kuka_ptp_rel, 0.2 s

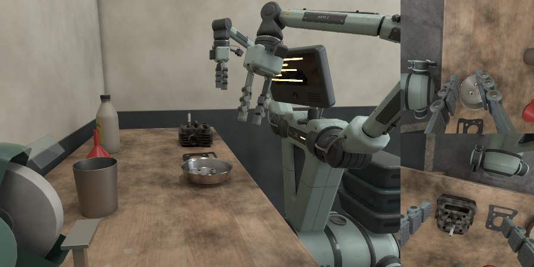R joints -4 141 46 98 150 -107 42, 356 -215 235, 0 0 -100, 0 100 0, 116. L joints 5 137 42 113 135 -98 -28, 368 252 199, 26 17 -95, 91 29 30, 30. Torso joints 205. Camera 560 894 304, -10 -97 -22, -99 11 -1

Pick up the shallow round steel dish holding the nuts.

R: PTP_REL {A1 -0.02, A2 0.05, A3 0.01, A4 -0.02, A5 0.01, A6 0.01, A7 0.00}
L: PTP_REL {A1 -1.45, A2 -0.68, A3 3.61, A4 6.29, A5 -1.23, A6 4.74, A7 -5.34}
